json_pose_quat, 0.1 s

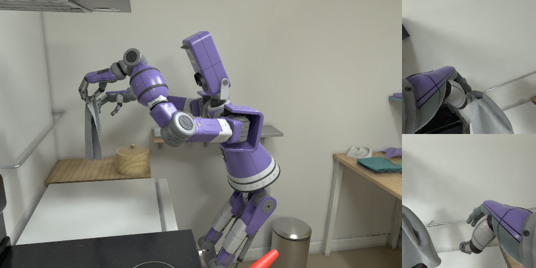R 564 -74 395, 45 66 -61, 89 -35 28, 49, tips 15 15 124, 21 78 125, 4 79 125, -12 79 122. L 612 140 489, 34 -21 -92, -94 -3 -34, 0, tips 15 -46 122, 21 -57 125, 5 -56 124, -12 -52 122. Base. Camera 534 1388 724, -25 -92 -29, -97 26 2
{"right": {"position": [0.564, -0.074, 0.395], "rotation": [0.132, -0.704, -0.555, -0.423], "gripper": 0.049, "thumb": [0.015, 0.015, 0.124], "index": [0.021, 0.078, 0.125], "middle": [0.004, 0.079, 0.125], "ring": [-0.012, 0.079, 0.122]}, "left": {"position": [0.612, 0.140, 0.489], "rotation": [0.045, -0.691, 0.693, -0.198], "gripper": 0.000, "thumb": [0.015, -0.046, 0.122], "index": [0.021, -0.057, 0.125], "middle": [0.005, -0.056, 0.124], "ring": [-0.012, -0.052, 0.122]}, "base": [0.000, 0.000, 0.000]}

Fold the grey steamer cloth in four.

{"right": {"index": [0.021, 0.079, 0.125], "middle": [0.004, 0.078, 0.125], "ring": [-0.012, 0.080, 0.122]}, "left": {"thumb": [0.018, -0.060, 0.115], "index": [0.020, -0.044, 0.120], "middle": [0.005, -0.052, 0.122], "ring": [-0.012, -0.053, 0.122]}}
